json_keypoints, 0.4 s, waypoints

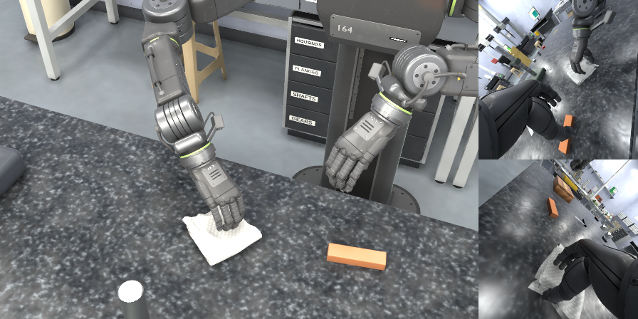R 602 -146 19, 1 3 -100, 44 90 3, 45, tips 10 3 105, 18 61 106, 3 60 105, -10 61 102, -23 62 92. L 540 54 147, 0 0 -100, -81 59 0, 49, tips 13 -8 104, 18 -70 105, 3 -70 105, -10 -70 102, -23 -72 92. Camera 1239 143 836, -66 -27 -70, -38 93 0
{"right": {"points": [601.1, -150.0, 138.7, 588.0, -175.2, 17.6, 616.7, -116.8, 19.9], "thumb": [10.3, 2.8, 104.6], "index": [17.7, 60.6, 105.5], "middle": [2.8, 60.4, 105.0], "ring": [-10.2, 60.8, 101.9], "little": [-23.4, 62.4, 92.2]}, "left": {"points": [539.7, 53.8, 267.1, 511.9, 74.5, 147.2, 567.7, 33.9, 147.1], "thumb": [12.8, -8.4, 104.4], "index": [18.0, -70.1, 105.0], "middle": [3.4, -70.0, 105.5], "ring": [-10.5, -70.1, 102.4], "little": [-23.3, -71.8, 91.7]}}

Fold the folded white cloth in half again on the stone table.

{"right": {"points": [599.8, -166.5, 166.3, 586.7, -192.0, 45.2, 615.5, -133.0, 47.5], "thumb": [10.4, 2.3, 104.6], "index": [17.7, 61.6, 105.2], "middle": [3.3, 60.6, 105.1], "ring": [-10.2, 60.9, 101.9], "little": [-23.4, 62.5, 92.2]}, "left": {"points": [538.9, 53.8, 267.6, 511.0, 74.8, 147.6, 567.1, 33.9, 147.6], "thumb": [12.9, -8.5, 104.4], "middle": [3.4, -70.2, 105.5], "ring": [-10.5, -70.3, 102.4], "little": [-23.5, -71.9, 92.1]}}
